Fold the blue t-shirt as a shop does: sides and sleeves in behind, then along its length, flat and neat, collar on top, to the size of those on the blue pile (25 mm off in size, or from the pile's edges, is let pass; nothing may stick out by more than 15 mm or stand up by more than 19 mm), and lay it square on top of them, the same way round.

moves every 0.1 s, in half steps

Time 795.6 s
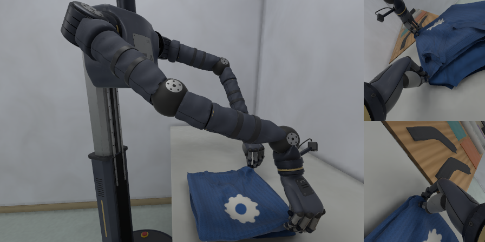C513 R573593355491597523536525410003t516534625i521552626m507552626r487548622l472549609e492511369 L572595440502599486490514599000t513454624i522448626m504450627r487453622l472451609e551487513

hold
L500500504
hold
L501500502
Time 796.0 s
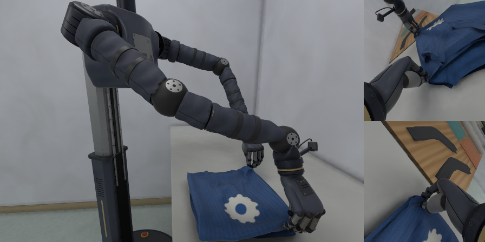C513 R573593356491597523536525410003t516534625i521552626m507552626r487548622l472549609e492511369 L572595441501599486490514599000t513454624i522448626m504450627r487453622l472451609e551487513

hold
Ri497476488
R500500496t503534484i498481491m498492495r500502500l499503501 L499500503t505470485i498519492m501508495r500496500l500497500
Rt501514494i499499498m498504498r500508500l498512501 L500500506t503494496i499501499m500495498r499486502l498488501
R502500495t499494499i500514500m498512499r500516500l499519501 L501500508t502515500i500488499m500486499r500480500l499480501
R502500493t499487500i500518500m499516500r500517500l501519499 L501500508t502523501i501485499m500483499r500486499l501481500
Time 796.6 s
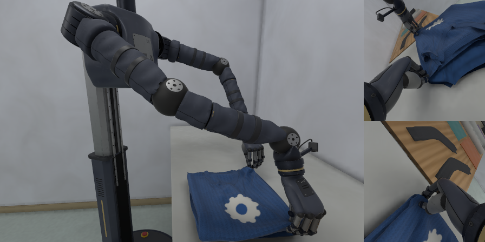C513 R573593355491597523535525410008t516534624i521557626m505558625r487557622l470561610e492511369 L572595442502599486490514599000t514455623i521442627m504443626r487440623l470439610e551487514

R503498492t499485500i500518498m499516500r501511499 L498498507t501526500i500484498m501485498r501492499l502490499
R502500495t500491500i500508499m499509500r501509499l502507499 L498498505t500513500i500491499m500492499r500494499l501495499
R503500497t500498500m500502500l501503500 L500498504t500503500i500498500m500498500
R503500497r500503500 L500498504i500502500
